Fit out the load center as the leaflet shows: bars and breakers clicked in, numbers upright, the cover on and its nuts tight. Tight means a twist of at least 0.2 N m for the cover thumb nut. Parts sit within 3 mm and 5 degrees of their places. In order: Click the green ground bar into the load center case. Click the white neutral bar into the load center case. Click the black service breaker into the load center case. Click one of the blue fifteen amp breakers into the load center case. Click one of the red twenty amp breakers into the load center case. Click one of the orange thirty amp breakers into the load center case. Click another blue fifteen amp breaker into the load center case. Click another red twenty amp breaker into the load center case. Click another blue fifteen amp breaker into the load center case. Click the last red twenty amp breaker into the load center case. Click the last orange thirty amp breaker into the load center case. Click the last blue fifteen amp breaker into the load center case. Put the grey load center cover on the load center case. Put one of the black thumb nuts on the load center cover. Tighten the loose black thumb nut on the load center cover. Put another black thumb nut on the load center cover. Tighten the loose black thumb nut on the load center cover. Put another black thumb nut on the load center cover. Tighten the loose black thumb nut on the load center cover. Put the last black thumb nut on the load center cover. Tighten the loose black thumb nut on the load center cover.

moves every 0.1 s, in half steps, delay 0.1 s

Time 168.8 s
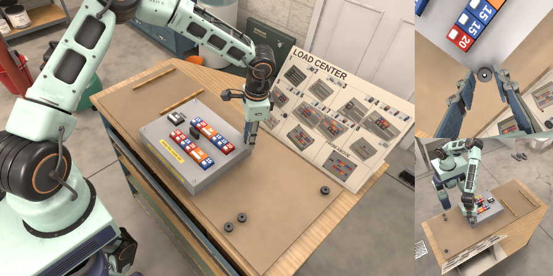C549 R533670399500600501491499600037e456558395

hold
hold
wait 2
R500502500
hold
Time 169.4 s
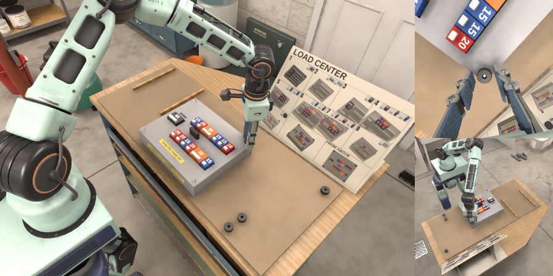C549 R533670399500600500491500600037e456558395

hold
hold
R500478500500500500505e490496502
R504456497500496500500e487490500
R520450487500474500500
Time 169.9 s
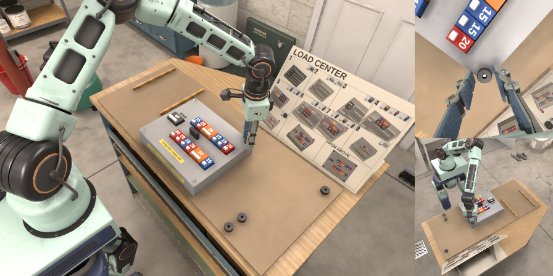C549 R533667399500600500490500600042e454557395

R541456476500446500500
R556476463499424502500
R564492458500412500500
R566500457500408500500
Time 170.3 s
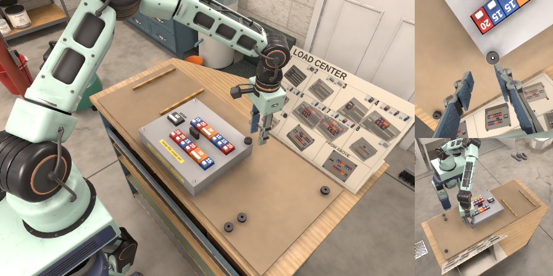C549 R542659393500600500448500586042e464554388

R565500459500408500500
R566500457502406501500
R565500459502408501500
R565500459503408499500e555518458
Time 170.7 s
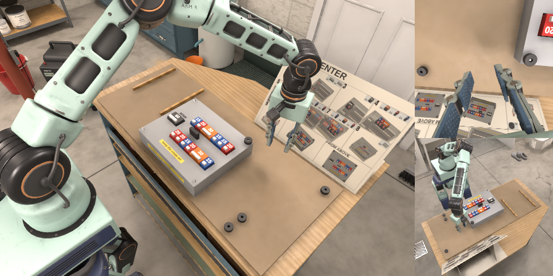C549 R557659383499600500405499531042e478557377

R565500459501406498500
R564502458501408498500
R566500457503408499500
R566500457502406501500
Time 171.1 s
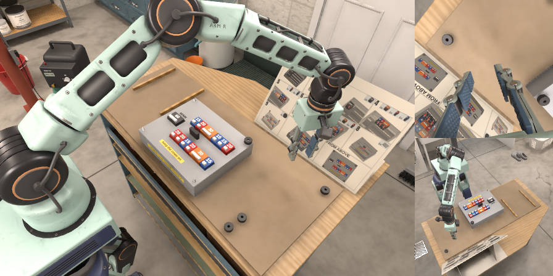C549 R570659375500600500404500470042e487561370

R568502458500408500500
R565510459501412498500
R559518462503418499500
R539530475503446499500
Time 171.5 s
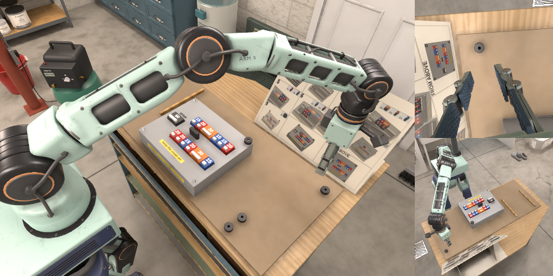C549 R586660365500600500453500412042e502575354

R519538489501474498500
R505526498499490497500
hold
hold
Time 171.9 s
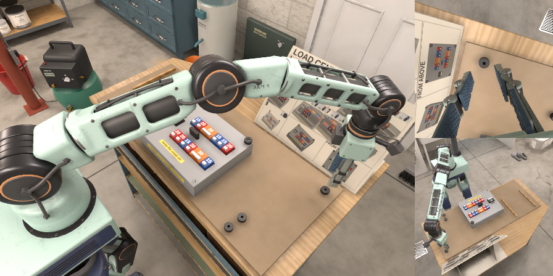C549 R590666362500600500471500404042e504579352

hold
R501518498
R502538496
R502556496
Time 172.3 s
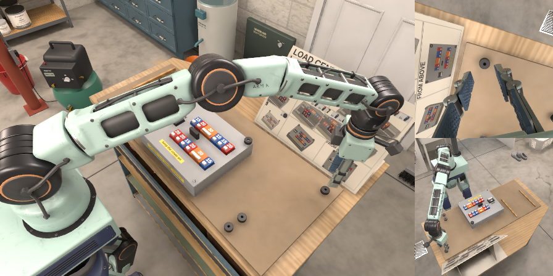C549 R590669362500600500471500404042e504581352

R500562500502500501500
R500560500
R503552499500500500492
R500534500
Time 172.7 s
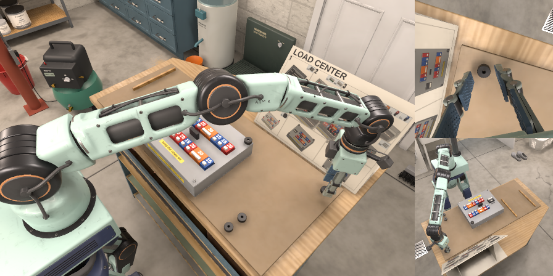C549 R590680362500600500471500404042e506588351

R500514500500500500472
R500504500
hold
hold
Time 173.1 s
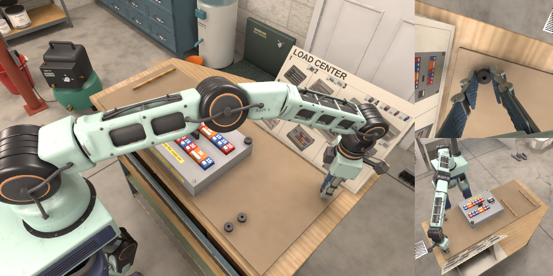C549 R590685362500600500471500404024e507591351

R500482500
R500456500
R500422500
R500402500500496500500
